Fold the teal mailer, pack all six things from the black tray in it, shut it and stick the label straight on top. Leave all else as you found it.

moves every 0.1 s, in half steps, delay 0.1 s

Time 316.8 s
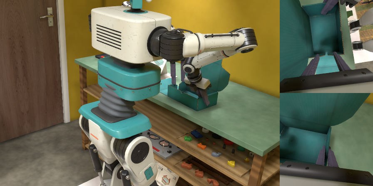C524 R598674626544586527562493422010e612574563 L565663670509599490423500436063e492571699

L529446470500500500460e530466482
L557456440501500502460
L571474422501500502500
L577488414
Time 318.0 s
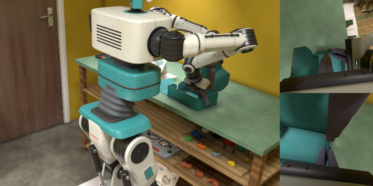C524 R598674626544586527562493422010e612574563 L601655628506600492423500436000e529572663

hold
L501500502500500500500
hold
L503502501
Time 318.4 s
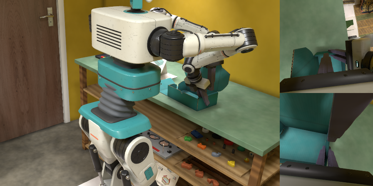C524 R598674626544586527562493422010e612574563 L602655628507599492423500436000e530573663

hold
L501502502
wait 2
L501502504
hold
L501502504
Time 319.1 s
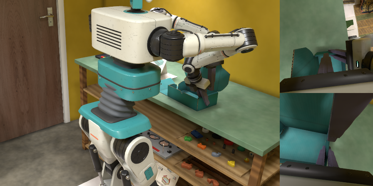C524 R598674626544586527562493422010e612574563 L602656629507599492423500436000e530573662

hold
hold
hold
R500520489488500496508 L501524502503500503500
L501544502506500504500
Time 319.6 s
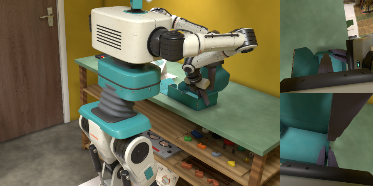C524 R598674626544586527562493422010e612574563 L602656629507599492423500436000e530573662

L501544502503500503500
L501532502
R501516491490500497508 L501530502
R499516492493500498500 L501534502
